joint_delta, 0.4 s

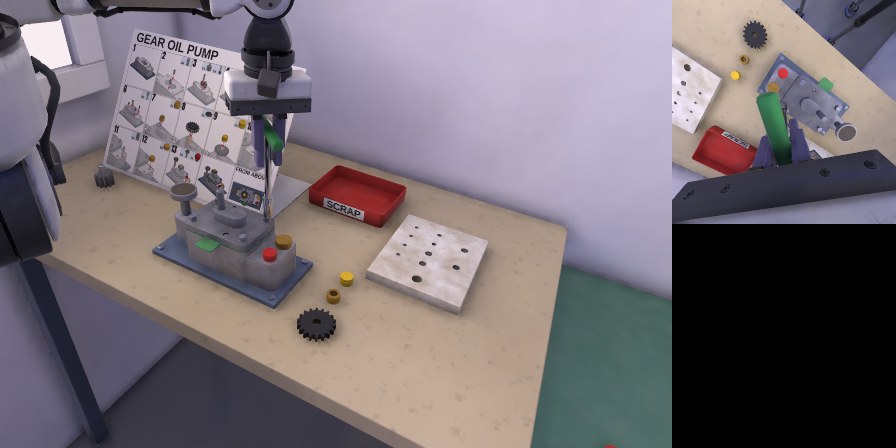R joints -66 99 81 123 75 93 73, 625 16 200, -4 -1 -100, -75 67 2, 16. Torso joints 676. Base. Camera 124 -336 517, 74 34 -58, 46 -88 7

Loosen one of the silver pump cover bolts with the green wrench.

R500497505502505497500485
